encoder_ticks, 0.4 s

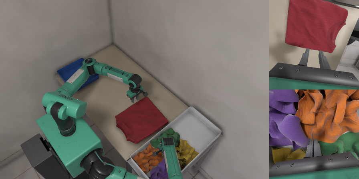R joints 67 58 -92 108 -109 73 -127, 513 -306 19, 0 1 -100, 1 100 1, 2. L joints 85 27 -79 102 87 -99 -16, 560 68 254, 0 0 -100, -100 0 0, 30. Torso joints 690. Base. Camera -27 -627 1543, 39 47 -79, 76 -64 0
2810,2705,1002,3275,813,2883,606,2,3018,2356,1151,3204,3041,917,1863,30,690,0,0,2048

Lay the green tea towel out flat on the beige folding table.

2817,2710,1007,3283,820,2893,607,2,3018,2356,1151,3205,3041,917,1863,30,690,0,0,2048
